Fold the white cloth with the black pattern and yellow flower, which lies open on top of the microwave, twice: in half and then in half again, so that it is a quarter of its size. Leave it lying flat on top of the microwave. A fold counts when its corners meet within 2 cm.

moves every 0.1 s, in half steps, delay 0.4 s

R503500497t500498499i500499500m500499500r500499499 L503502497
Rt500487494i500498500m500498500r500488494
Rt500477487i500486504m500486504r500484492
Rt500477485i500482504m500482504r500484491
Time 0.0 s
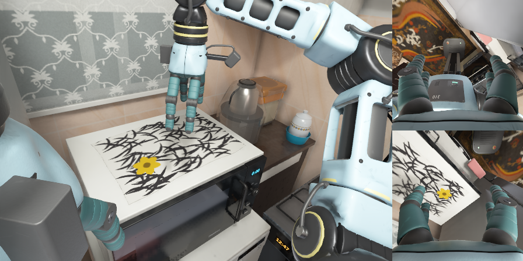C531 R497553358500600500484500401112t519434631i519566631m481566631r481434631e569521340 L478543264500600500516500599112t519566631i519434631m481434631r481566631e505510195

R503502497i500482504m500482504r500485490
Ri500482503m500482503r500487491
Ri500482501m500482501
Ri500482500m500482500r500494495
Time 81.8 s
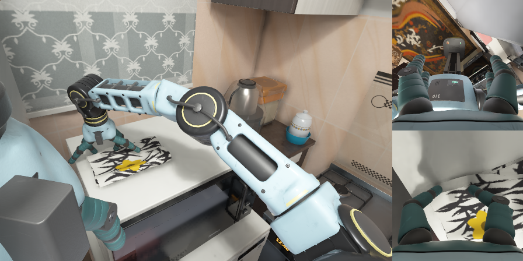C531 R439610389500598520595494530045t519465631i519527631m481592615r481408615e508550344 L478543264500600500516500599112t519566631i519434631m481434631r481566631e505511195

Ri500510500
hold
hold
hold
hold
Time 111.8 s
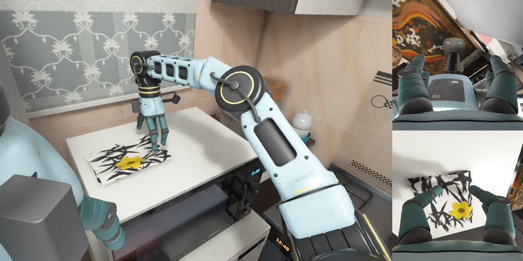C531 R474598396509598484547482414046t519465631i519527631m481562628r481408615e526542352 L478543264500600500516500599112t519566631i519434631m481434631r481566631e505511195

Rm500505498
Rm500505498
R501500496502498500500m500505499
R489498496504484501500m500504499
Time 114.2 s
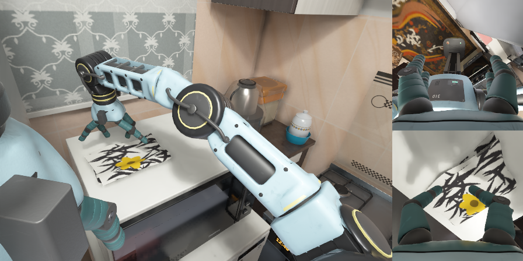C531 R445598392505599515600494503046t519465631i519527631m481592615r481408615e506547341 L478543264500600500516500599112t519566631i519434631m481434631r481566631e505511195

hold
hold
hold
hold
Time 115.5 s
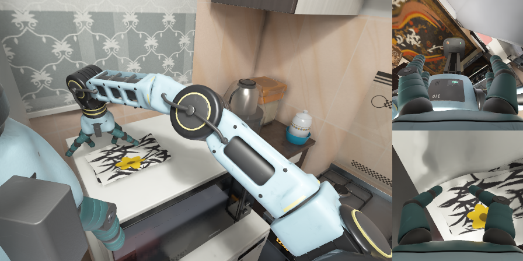C531 R438606391497598521595496532046t519465631i519527631m481592615r481408615e506548341 L478543264500600500516500599112t519566631i519434631m481434631r481566631e505511195

hold
hold
hold
R503504497
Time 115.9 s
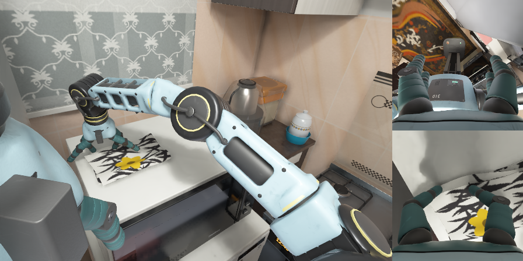C531 R438610391497598521595496532046t519465631i519527631m481592615r481408615e506549341 L478543264500600500516500599112t519566631i519434631m481434631r481566631e505511195

hold
hold
R503504497500500502500
R503504497499500504500
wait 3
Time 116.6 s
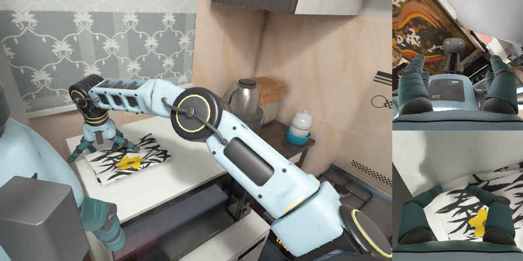C531 R438610391497598521595496532045t519466631i519527631m481592615r481408615e506549341 L478543264500600500516500599112t519566631i519434631m481434631r481566631e505511195

hold
Ri500510500
Ri500511500
hold
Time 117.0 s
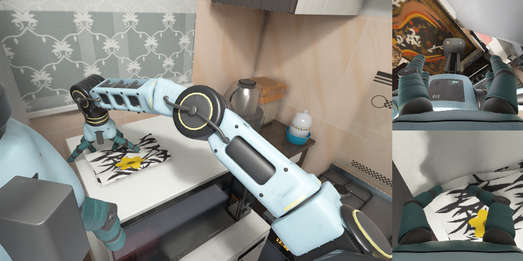C531 R438610391495598521595498532046t519466631i519527631m481592615r481408615e507548342 L478543264500600500516500599112t519566631i519434631m481434631r481566631e505511195

R505504497
hold
hold
hold
hold
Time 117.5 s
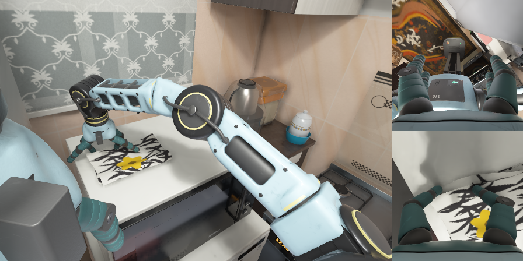C531 R437610391495598521595498532053t519466631i519534630m481592615r481408615e507548342 L478543264500600500516500599112t519566631i519434631m481434631r481566631e505511195

hold
R504494499498500498500
R506486499501500496500
R512484501501498494500
R520486502504496493500
R518498500
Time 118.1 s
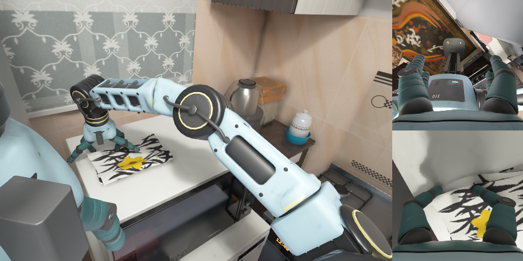C531 R438610391495598521595498532054t519466631i519535630m481592615r481408615e507548342 L478543264500600500516500599112t519566631i519434631m481434631r481566631e505511195

R515510497
R507516495
R505516497
R502512498
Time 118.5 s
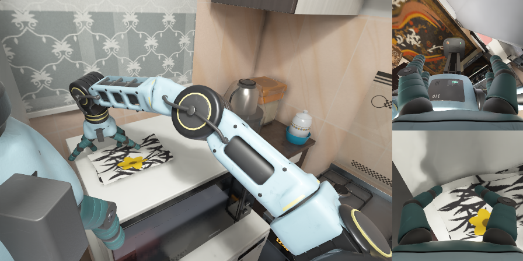C531 R439608392498598522594494534056t519466631i519538631m481592615r481408615e507547342 L478543264500600500516500599112t519566631i519434631m481434631r481566631e505511195

hold
hold
hold
R505508497498500500500
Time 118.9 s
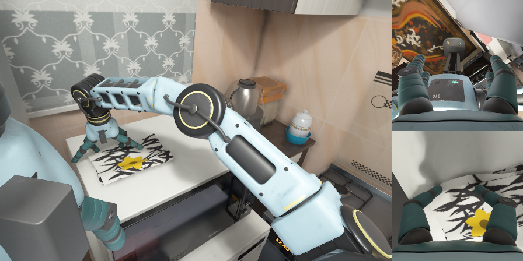C531 R440610392499598522594493534056t519466631i519538631m481592615r481408615e507547342 L478543264500600500516500599112t519566631i519434631m481434631r481566631e505511195

R505510497497500503500
hold
hold
hold
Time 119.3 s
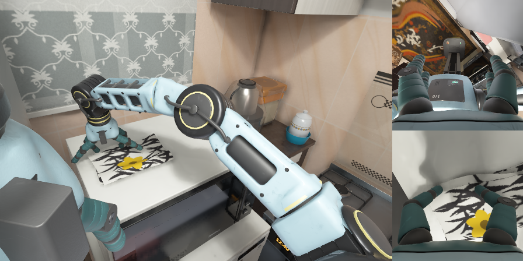C531 R440610391498597522594494534055t519466631i519538631m481592615r481408615e507548342 L478543264500600500516500599112t519566631i519434631m481434631r481566631e505511195

hold
Ri500509501
Ri500510500
Ri500510500
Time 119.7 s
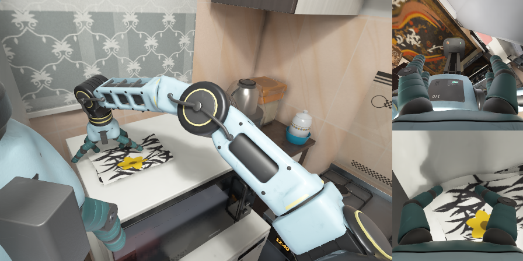C531 R440610391496598521594496534056t519466630i519538631m481592615r481408615e509547343 L478543264500600500516500599112t519566631i519434631m481434631r481566631e505511195

Ri500509500
hold
hold
hold
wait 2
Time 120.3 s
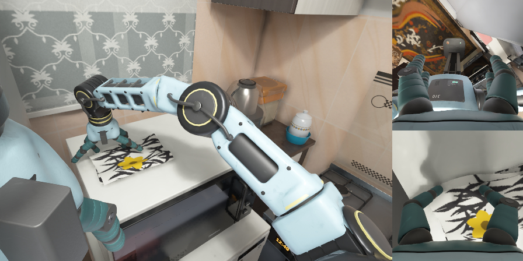C531 R440610391496598521594496534063t519467630i519546631m481592615r481408615e509547343 L478543264500600500516500599112t519566631i519434631m481434631r481566631e505511195

R504500499501500494500
R502492498502500492500
R503484497502500492500
R503478497
R503480495i500501500
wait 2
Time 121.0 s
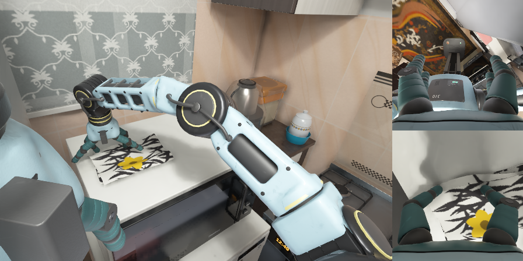C531 R440610392498598522594495534067t519466631i519549631m481592615r481408615e508547342 L478543264500600500516500599112t519566631i519434631m481434631r481566631e505511195

hold
hold
hold
hold
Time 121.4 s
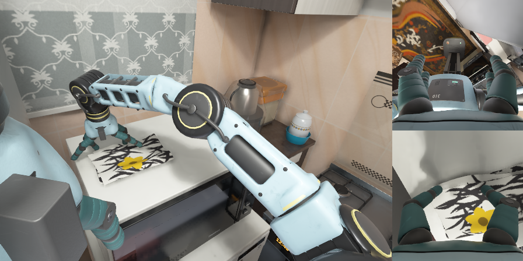C531 R440607392500598522594492534068t519466631i519550631m481592615r481408615e507547341 L478543264500600500516500599112t519566631i519434631m481434631r481566631e505511195

Ri500492500
Ri500483501
Ri500483500
Ri500484500
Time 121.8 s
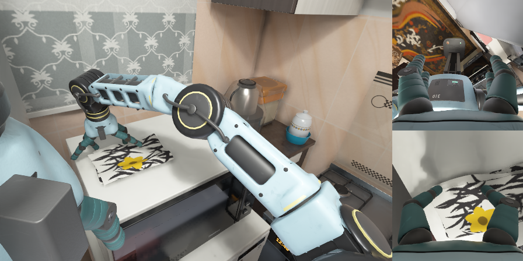C531 R440607392500598522594492534068t519466631i519550631m481592615r481408615e507547341 L478543264500600500516500599112t519566631i519434631m481434631r481566631e505511195

hold
hold
hold
hold
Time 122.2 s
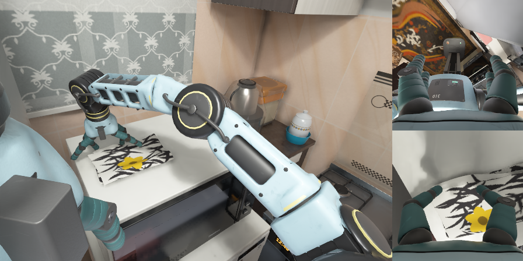C531 R440607392500598522594492534056t519466631i519538632m481592615r481408615e507547341 L478543264500600500516500599112t519566631i519434631m481434631r481566631e505511195

hold
R502508498500502500500
R500514502500504500500
R500520502
R500520498
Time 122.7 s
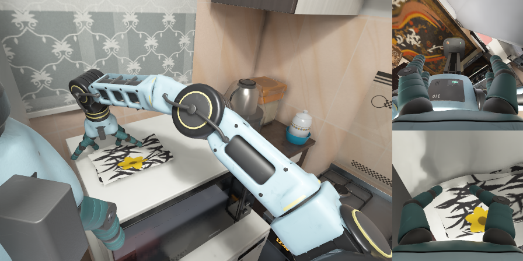C531 R440607392500598522594492534047t519466631i519529632m481592615r481408615e507547341 L478543264500600500516500599112t519566631i519434631m481434631r481566631e505511195

R503518497
R505512497
R505508497
hold
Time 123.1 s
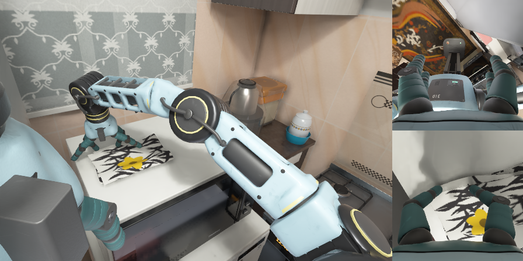C531 R439610392500598522594492533047t519466631i519529632m481592615r481408615e505550341 L478543264500600500516500599112t519566631i519434631m481434631r481566631e505511195

hold
R503508497500500500500
R505508497500500502500
hold
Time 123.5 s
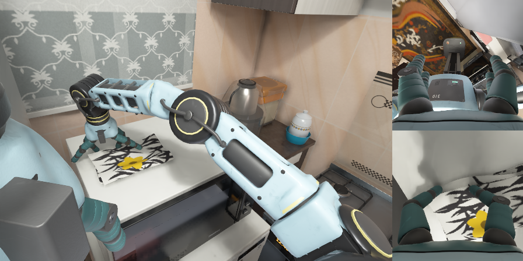C531 R439610392500598522594493532047t519466631i519528632m481592615r481408615e505550341 L478543264500600500516500599112t519566631i519434631m481434631r481566631e505511195

R505508497
hold
hold
Ri500510500
Ri500511500
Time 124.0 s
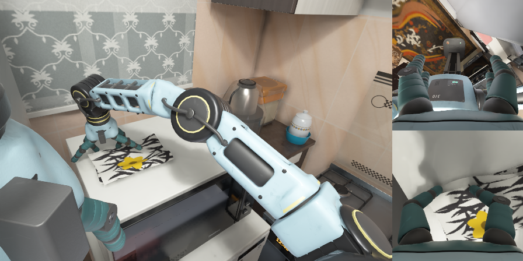C531 R439610392499597522594494533047t519466631i519529631m481592615r481408615e506549342 L478543264500600500516500599112t519566631i519434631m481434631r481566631e505511195

hold
hold
hold
hold
hold
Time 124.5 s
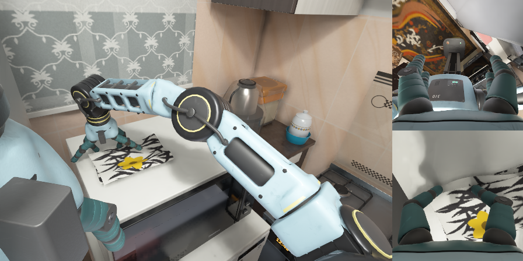C531 R439610392498597522594494533051t519466631i519534631m481592615r481408615e506549342 L478543264500600500516500599112t519566631i519434631m481434631r481566631e505511195

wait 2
R505506497503500495500
R505502497506500489500
R503498497
R503494497506500493500
R505484497
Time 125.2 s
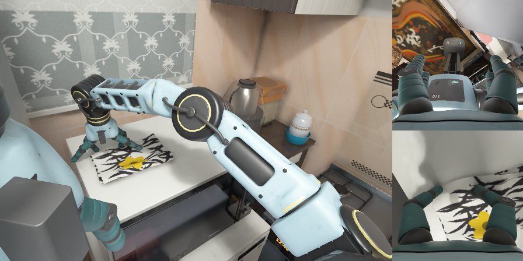C531 R439610392498597523594494532055t519466630i519538631m481592615r481408615e506549342 L478543264500600500516500599112t519566631i519434631m481434631r481566631e505511195

R507472497
R519460496500500502500e522480513
R535452491497500503500e546466526
R555454489495500505500
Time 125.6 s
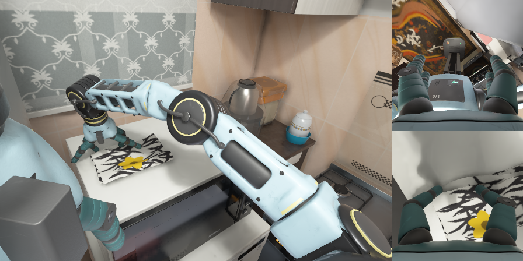C531 R439609392502597525594489532057t519466631i519539631m481592615r481408615e505549340 L478543264500600500516500599112t519566631i519434631m481434631r481566631e505511195

R566462488493500505500
R555476489
hold
hold
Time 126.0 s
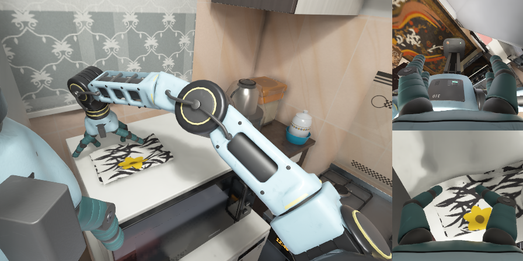C531 R442604392502597525594490532058t519466631i519539631m481592615r481408615e508546342 L478543264500600500516500599112t519566631i519434631m481434631r481566631e505511195

hold
hold
hold
hold
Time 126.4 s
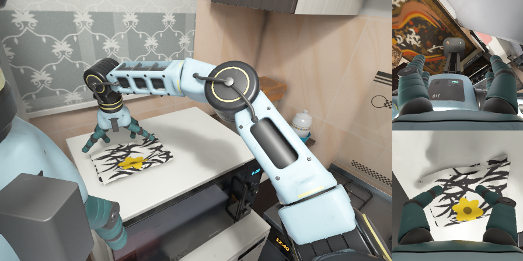C531 R450600391499597522594493533058t519466631i519539631m481592615r481408615e519539346 L479543264500600500516500599112t519566631i519434631m481434631r481566631e505511195

hold
R505500497
R504500499
hold
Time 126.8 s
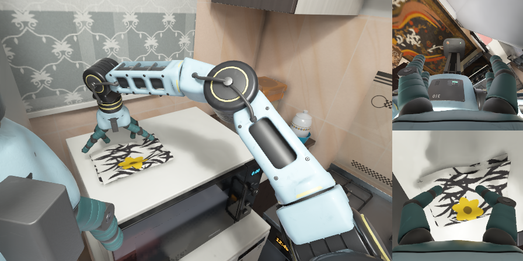C531 R449600391500598522594493533058t519466631i519539631m481592615r481408615e519539347 L478543264500600500516500599112t519566631i519434631m481434631r481566631e505511195

hold
hold
R523500509496500499500
R544498524492500500500
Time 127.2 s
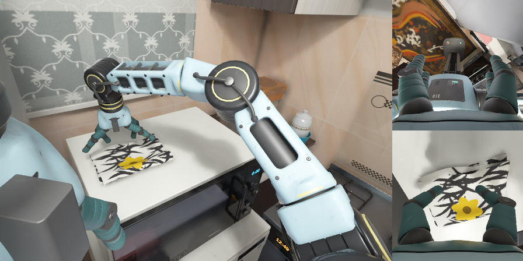C531 R450600391500598522594493533058t519466631i519539631m481592615r481408615e520539347 L478543264500600500516500599112t519566631i519434631m481434631r481566631e505511195

R567498541485502501500
R583498553484502501500
R597500562480502500500
R602502569478500499500
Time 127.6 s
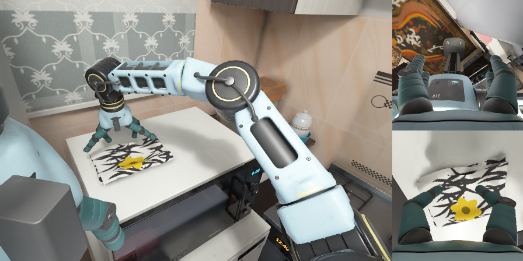C531 R452600393500598520594493533058t519466631i519539631m481592615r481408615e521539348 L478543264500600500516500599112t519566631i519434631m481434631r481566631e505511195

R602508569478500499500
R595518563482500500500
R573534550486502499500
R549548537
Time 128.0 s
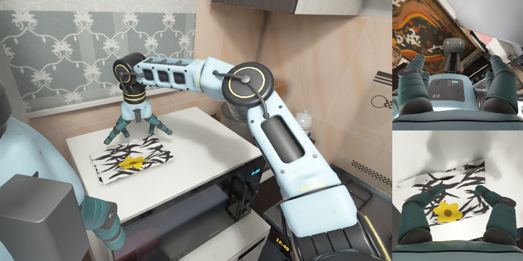C531 R464599401500599512595496532058t519466631i519539631m481592615r481408615e528541352 L478543264500600500516500599112t519566631i519434631m481434631r481566631e505511195

R526550524
R513544515
R507528508
R504514501
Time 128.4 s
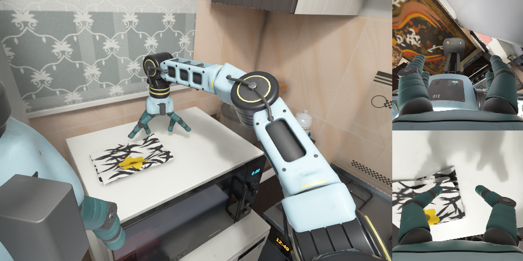C531 R477602411499600501595500532058t519466631i519539631m481592615r481408615e533546357 L478543264500600500516500599112t519566631i519434631m481434631r481566631e505511195

hold
hold
hold
hold
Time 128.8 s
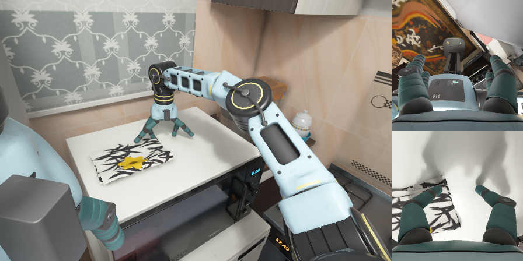C531 R479609414500600500595500532058t519466631i519539631m481592615r481408615e532550358 L478543264500600500516500599112t519566631i519434631m481434631r481566631e505511195

R503498497
R503494497
R503488497
R503482495
R504472489
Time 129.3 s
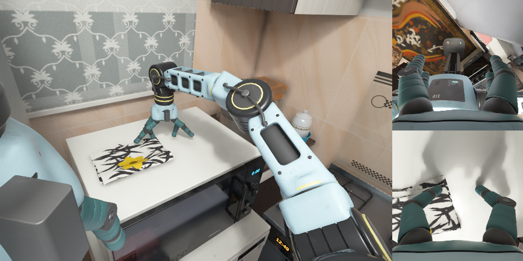C531 R479609414500600500595500532058t519466631i519539631m481592615r481408615e532551358 L478543264500600500516500599112t519566631i519434631m481434631r481566631e505511195

R506464481
R509458469
R510456461
R510468465
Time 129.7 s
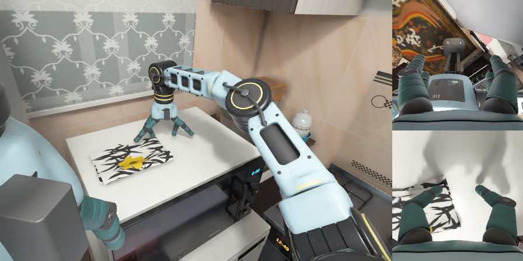C531 R479608414500600500595500532058t519466631i519539631m481592615r481408615e532550358 L478543264500600500516500599112t519566631i519434631m481434631r481566631e505511195

R507482477
hold
hold
hold
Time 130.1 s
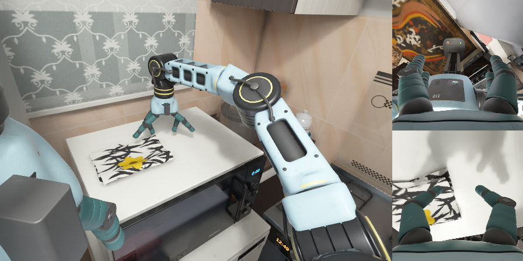C531 R480601411500600501595500532058t519466631i519539631m481592615r481408615e536546357 L478543264500600500516500599112t519566631i519434631m481434631r481566631e505511195

hold
hold
hold
R503500495
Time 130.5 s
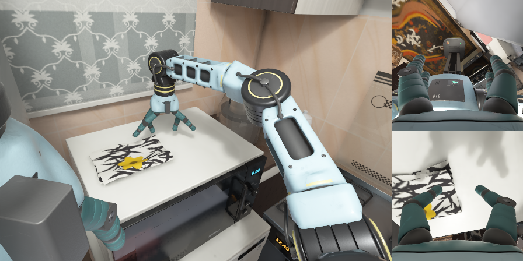C531 R480599409500600500595500532058t519466631i519539631m481592615r481408615e538545357 L478543264500600500516500599112t519566631i519434631m481434631r481566631e505511195

R501500494
hold
hold
hold
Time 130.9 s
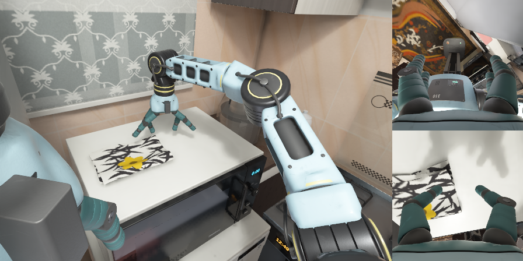C531 R480599409500600500595500532058t519466631i519539631m481592615r481408615e538545357 L478543264500600500516500599112t519566631i519434631m481434631r481566631e505511195

hold
R501498488500514502500t500482500i500513500m500460516r500540516
R496498479501530504500
R494496472503544507500t500485500
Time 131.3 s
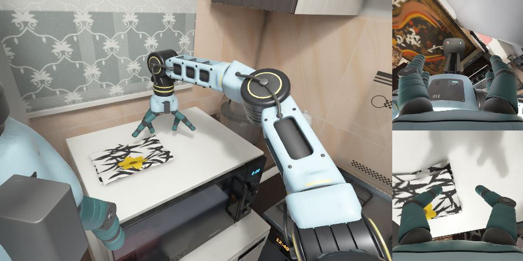C531 R480599408500600500595500532058t519466631i519539631m481592615r481408615e538545357 L478543264500600500516500599112t519566631i519434631m481434631r481566631e505511195

R494496470503550507500
R494496472502550509500
R495496474502550509500m500498500
R495496476502550509500
R496498479501552506500
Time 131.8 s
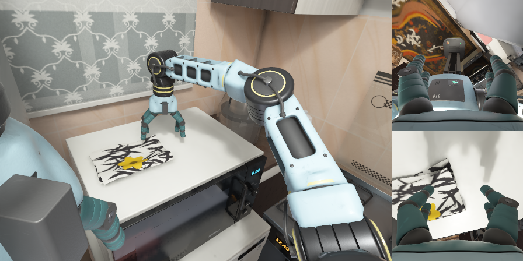C531 R479599406498600501599502516086t519449631i519551632m481556631r481444631e541543357 L478543264500600500516500599112t519566631i519434631m481434631r481566631e505511195

R496498481501552506500e513494499
R496498481501552506500
R497500483503550507500
R497500485503550507500
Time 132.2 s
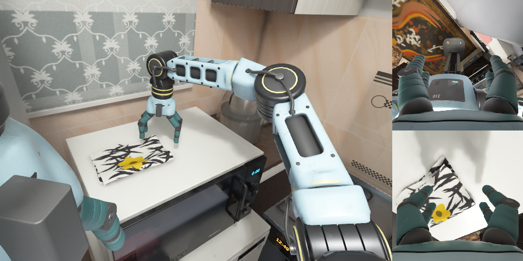C531 R477598402494600504599506489088t519448631i519552631m481552631r481448631e545541357 L478543264500600500516500599112t519566631i519434631m481434631r481566631e505511195

R499498487503550507500
R498500489502550509500
R498500489502550509500
R500500492503552507500
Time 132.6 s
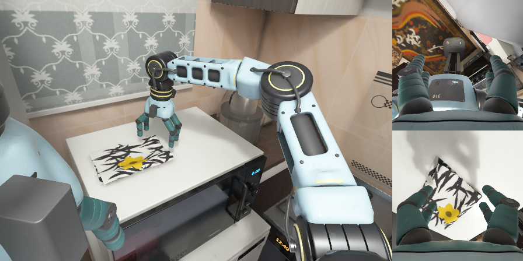C531 R476598400492599507592510461088t519448631i519552631m481552631r481448631e547540356 L478543264500600500516500599112t519566631i519434631m481434631r481566631e505511195

R500498492503552507500
R499502494503548507500
R501516496501536504500
R500532500501522504500
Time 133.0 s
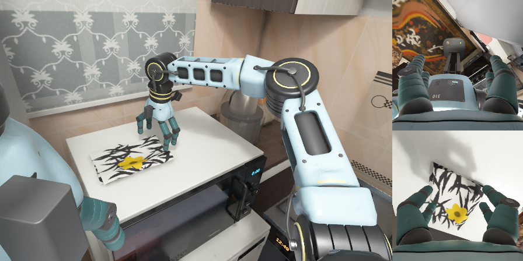C531 R476598399490599511577514438088t519448631i519552631m481552631r481448631e548538355 L478543264500600500516500599112t519566631i519434631m481434631r481566631e505511195

R500538502
R499534504
R496526507500502500500
R494520509
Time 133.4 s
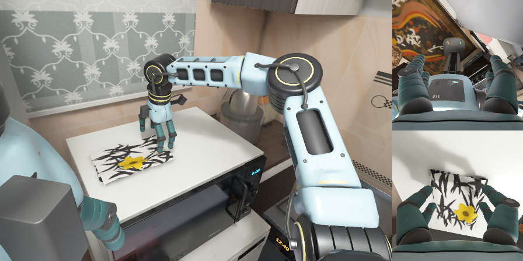C531 R475598399490599514560517422088t519448631i519552631m481552631r481448631e548536354 L478543264500600500516500599112t519566631i519434631m481434631r481566631e505511195

R492518509
R494516509
hold
R500506502
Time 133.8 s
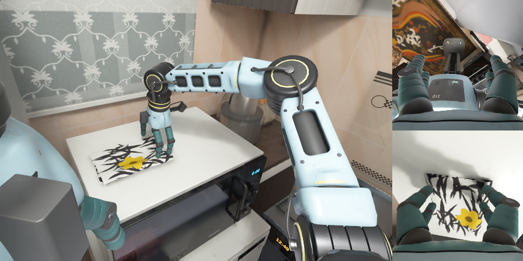C531 R474604400490598514556517419088t519448631i519552631m481552631r481448631e546538355 L478543264500600500516500599112t519566631i519434631m481434631r481566631e505511195

hold
hold
hold
R502508500493502496500
